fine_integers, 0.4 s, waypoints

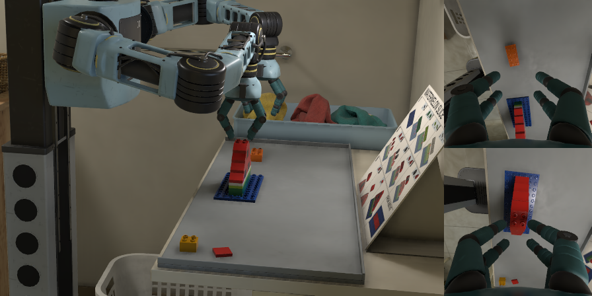R 383 -12 152, -1 2 -100, 100 9 -1, 32, tips 19 -25 130, 19 23 129, -19 22 130, -19 -23 130. L 411 250 156, 0 0 -100, 99 -17 0, 55, tips 19 35 131, 19 -36 131, -19 -35 131, -19 36 131. Base. Camera 552 -1675 559, -12 96 -26, 99 13 3
38345,-1162,15152,-21111,-22996,-77,3170,1860,-2536,12968,1857,2253,12912,-1857,2230,12961,-1857,-2279,12968,41092,24990,15574,23959,20246,-8,5464,1854,3518,13050,1857,-3566,13054,-1857,-3529,13103,-1857,3572,13124,0,0,0

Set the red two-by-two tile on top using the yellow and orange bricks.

39024,-9285,14907,-14913,-27396,-65,4375,1861,-3016,13089,1857,2984,13138,-1857,3042,13087,-1857,-2992,13095,41087,24975,15566,23964,20249,6,5527,1854,3539,13052,1857,-3553,13057,-1857,-3537,13050,-1857,3537,13121,-11,1,0
